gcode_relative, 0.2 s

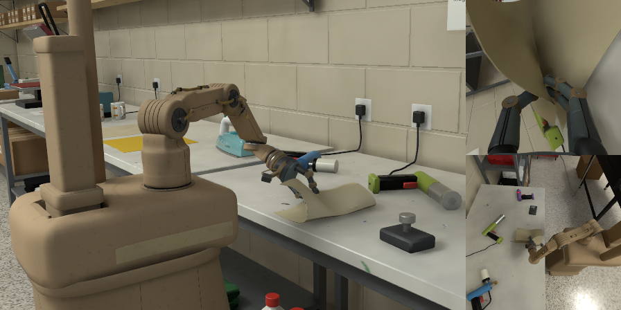R 456 -28 47, 20 -86 -46, -2 47 -88, 0, tips 0 -5 121, 10 7 122, -10 6 122. Camera -465 -1129 445, 51 83 -20, 85 -53 -4

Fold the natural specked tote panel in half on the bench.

G91 G1 X0.3 Y-1.0 Z-4.5
M100 (thumb) 0.0 -0.5 1.0
